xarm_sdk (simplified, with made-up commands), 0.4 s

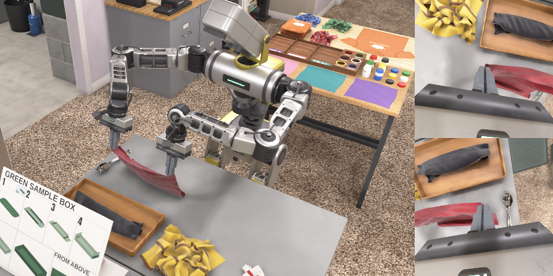R 500 -259 999, 24 1 -97, 8 -100 0, 2. L 482 -11 998, 26 2 -97, 7 -100 -1, 2. Base. Camera 1328 688 1952, -67 -44 -59, -58 81 5
right.set_servo_cartesian([500.0, -258.6, 998.8, 179.7, -14.2, 4.6])
right.set_gripper_position(17)
left.set_servo_cartesian([482.1, -11.4, 997.5, -179.7, -14.9, 4.2])
left.set_gripper_position(19)
base.move(0.0, 0.0, 0.0)

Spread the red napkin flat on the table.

right.set_servo_cartesian([505.9, -253.9, 1059.1, 179.9, -20.4, 4.5])
right.set_gripper_position(0)
left.set_servo_cartesian([485.1, -3.0, 1059.6, -179.6, -20.8, 4.2])
left.set_gripper_position(42)
base.move(-0.2, 0.0, 0.0)
